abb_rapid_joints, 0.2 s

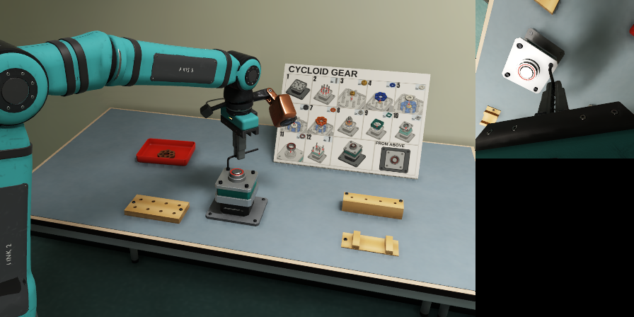R joints 36 8 100 0 72 14, 600 -389 135, 1 0 -100, 77 64 1, 4. Camera -499 -557 749, 86 14 -49, 15 -99 -1
MoveAbsJ [35.9,7.6,99.6,0.3,72.3,14.5], vmax, fine, tool0;
g_MoveTo 4.1;

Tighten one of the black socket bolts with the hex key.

MoveAbsJ [36.1,7.6,99.6,-0.2,72.6,19.9], vmax, fine, tool0;
g_MoveTo 0.5;
